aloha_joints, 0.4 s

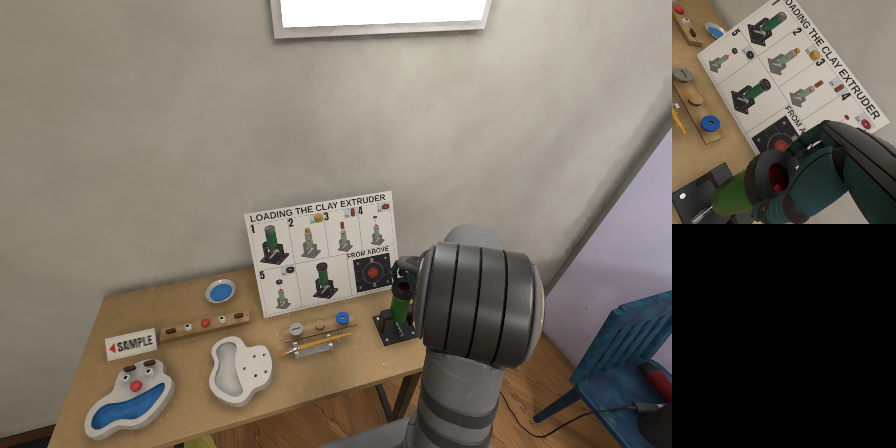R joints -8 11 -45 125 63 41 -99, 419 -143 178, -1 0 -100, 96 28 -1, 34, tips 12 6 104, 13 69 105, 5 37 55. Torso joints 577. Base. Camera 21 136 759, 74 -20 -64, -27 -96 0
[-0.140, 0.196, -0.793, 2.177, 1.104, 0.715, -1.733, 0.42, 0.012, 0.006, 0.104, 0.013, 0.069, 0.105, 0.005, 0.037, 0.055, 0.577, 0.000, 0.000, 0.000]

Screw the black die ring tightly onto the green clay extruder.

[-0.371, 0.015, -0.830, 2.336, 0.550, 0.190, -0.664, 0.22, 0.015, 0.023, 0.103, 0.014, 0.052, 0.102, 0.005, 0.038, 0.053, 0.577, 0.000, 0.000, 0.000]
